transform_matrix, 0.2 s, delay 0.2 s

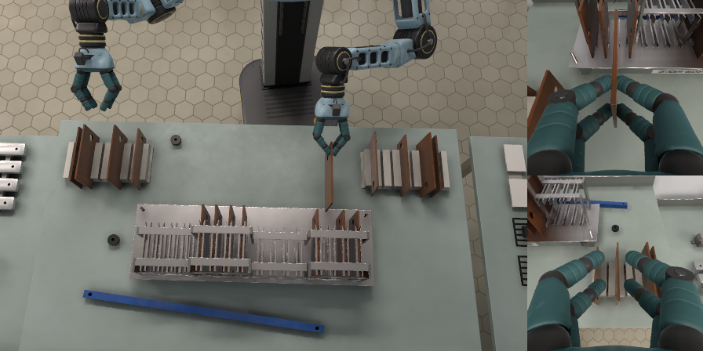R 411 -564 250, 81 -11 -58, -14 -99 0, 21, tips 19 -19 131, 19 19 131, -19 18 131, -19 -19 131. L 560 2 165, 82 -9 -57, -12 -99 -2, 0, tips 19 6 130, 19 -8 131, -19 -8 131, -19 7 131. Base. Camera 961 -208 1243, -31 3 -95, 11 99 -1
right matrix: 0.576 -0.139 0.806 0.411 -0.084 -0.990 -0.111 -0.564 0.813 -0.004 -0.582 0.250; gripper: 0.021; thumb: 0.019 -0.019 0.131; index: 0.019 0.019 0.131; middle: -0.019 0.018 0.131; ring: -0.019 -0.019 0.131
left matrix: 0.566 -0.123 0.815 0.560 -0.089 -0.992 -0.089 0.002 0.820 -0.022 -0.572 0.165; gripper: 0.000; thumb: 0.019 0.006 0.130; index: 0.019 -0.008 0.131; middle: -0.019 -0.008 0.131; ring: -0.019 0.007 0.131
base: 0.000 0.000 0.000

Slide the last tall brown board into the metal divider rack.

right middle: -0.019 0.019 0.131
left matrix: 0.565 -0.119 0.816 0.579 -0.086 -0.993 -0.085 -0.002 0.820 -0.023 -0.571 0.157; thumb: 0.019 -0.016 0.117; index: 0.019 0.028 0.103; middle: -0.019 0.028 0.103; ring: -0.019 -0.028 0.104
